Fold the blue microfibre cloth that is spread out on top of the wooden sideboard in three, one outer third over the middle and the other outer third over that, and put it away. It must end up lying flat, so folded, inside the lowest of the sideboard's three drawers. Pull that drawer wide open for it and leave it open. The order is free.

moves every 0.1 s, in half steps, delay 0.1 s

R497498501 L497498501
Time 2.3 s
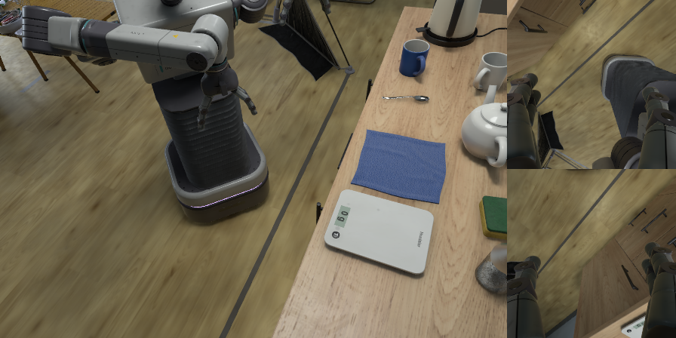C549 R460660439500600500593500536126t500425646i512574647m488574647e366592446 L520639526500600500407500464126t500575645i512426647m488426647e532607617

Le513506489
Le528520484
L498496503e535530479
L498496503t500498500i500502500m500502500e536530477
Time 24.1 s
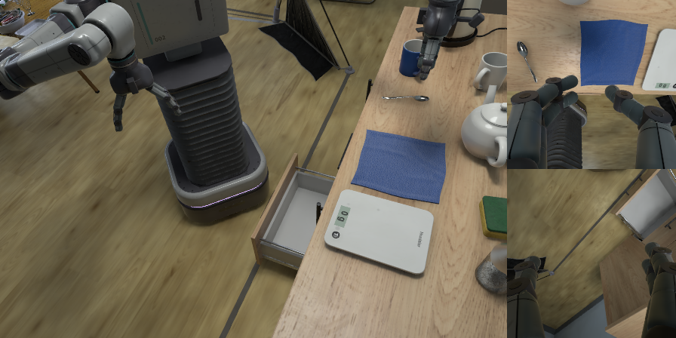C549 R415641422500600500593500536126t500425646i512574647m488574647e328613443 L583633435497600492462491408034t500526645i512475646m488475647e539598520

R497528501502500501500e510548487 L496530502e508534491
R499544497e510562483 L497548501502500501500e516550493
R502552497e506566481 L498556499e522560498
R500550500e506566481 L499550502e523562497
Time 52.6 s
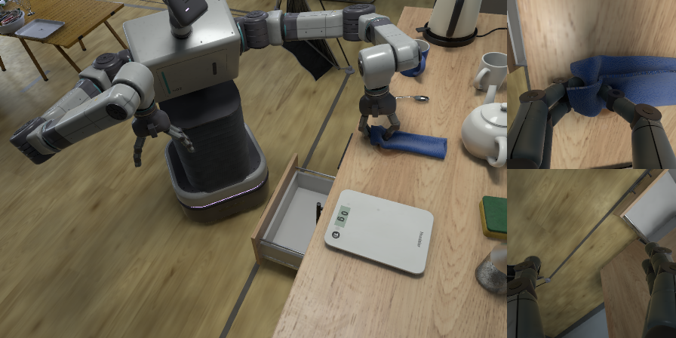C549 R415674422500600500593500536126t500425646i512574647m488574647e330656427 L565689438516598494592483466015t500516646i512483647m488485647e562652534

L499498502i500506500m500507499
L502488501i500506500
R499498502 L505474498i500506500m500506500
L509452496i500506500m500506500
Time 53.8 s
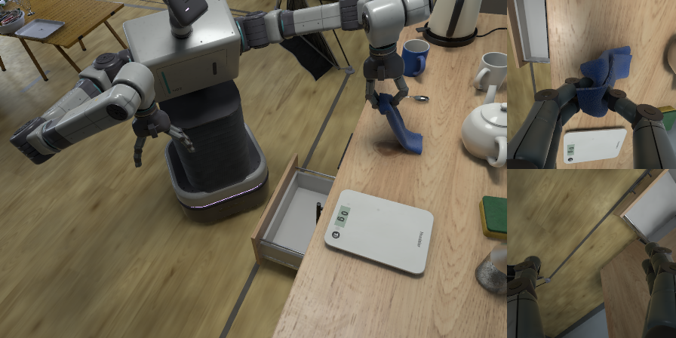C549 R415675422500600500593500536126t500425646i512574647m488574647e330656427 L564658438516599494592483465005t500518646i512495647m488495647e558639528

L480460507
L490476501t500472485
hold
hold
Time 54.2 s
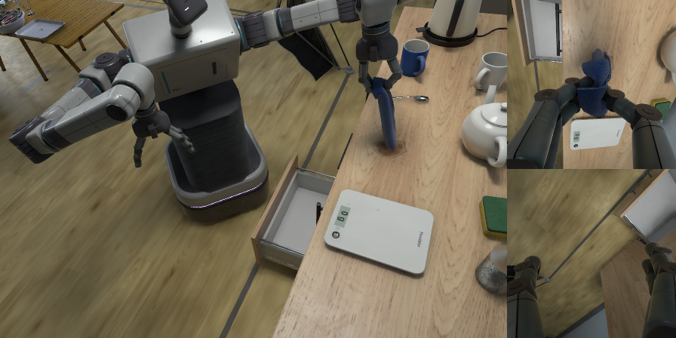C549 R415675421500600500593500536126t500425646i512574647m488574647e330655427 L559648440516599494592483465003t500516646i512496647m488496647e556633528

hold
hold
hold
L499498502
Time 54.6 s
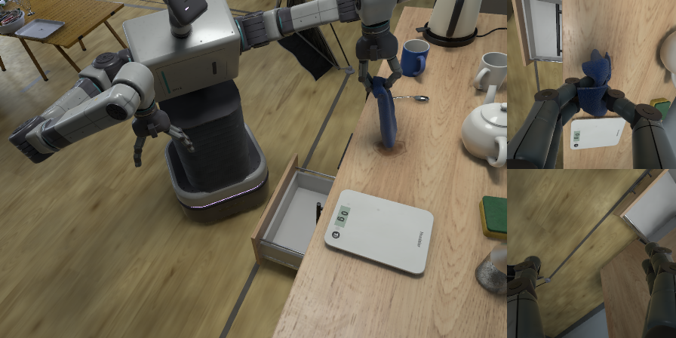C549 R415675422500600500593500536126t500425646i512574647m488574647e330655427 L559648440516599494592483465003t500516646i512496647m488496647e556633528

L498498503
L498498503
hold
hold
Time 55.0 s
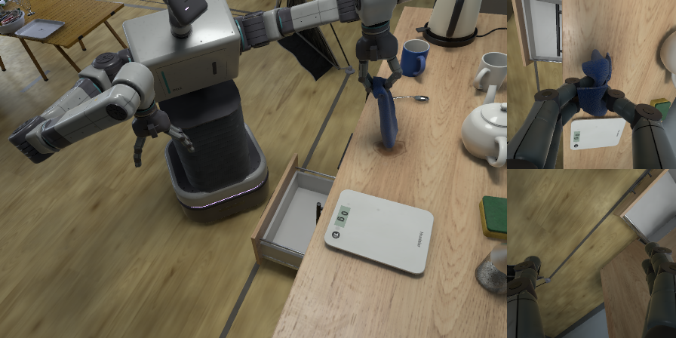C549 R415675422500600500593500536126t500425646i512574647m488574647e330655427 L559648440516599494592483465003t500516646i512496647m488496647e556633528

hold
L482498511500506500500
L464500523500512500500
L440502542500520500500
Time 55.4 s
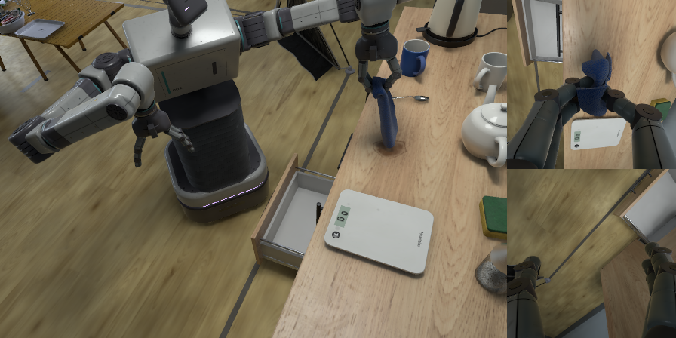C549 R415675422500600500593500536126t500425646i512574647m488574647e330655427 L558648441516599494592483464003t500516646i512496647m488496647e557633528

L418502555500526500500
L408504561500530500500e510508531
L405504561500530500500
L403506562500530500500
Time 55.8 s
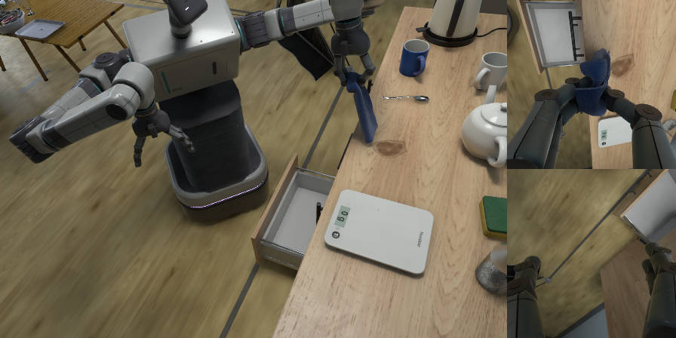C549 R415675422500600500593500536126t500425646i512574647m488574647e330655427 L543650451515598491584482449003t500516646i512496647m488497647e559636535

L406510560502532501500
L412528558502534501500
L421550550501538503500
L444576537501538503500
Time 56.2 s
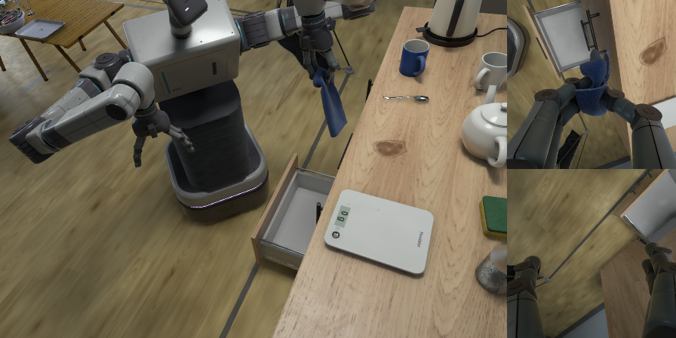C549 R415675422500600500593500536126t500425646i512574647m488574647e330655427 L524653463514598488570482431003t500516646i512496647m488497647e561638541

L467594522502536501500e511536529
L484604512502532501500e510536531
L493604505500530500500e508538530
L498610503499528502500e507544529
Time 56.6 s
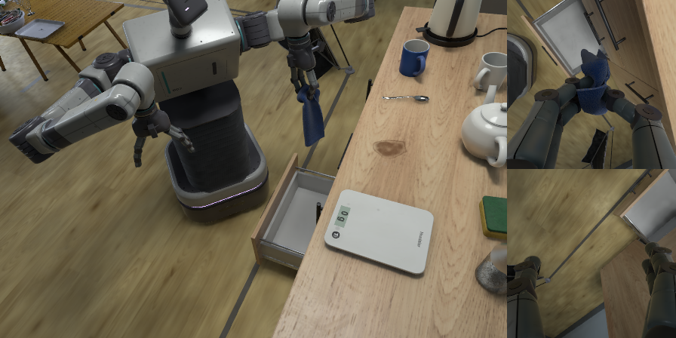C549 R415675422500600500593500536126t500425646i512574647m488574647e330656427 L516672468510598485551482416002t500516645i512496647m488497647e563645548

L499608502499528502500e505536528
L499606502500528500500
L498606499500530500500
L496608495500530500500
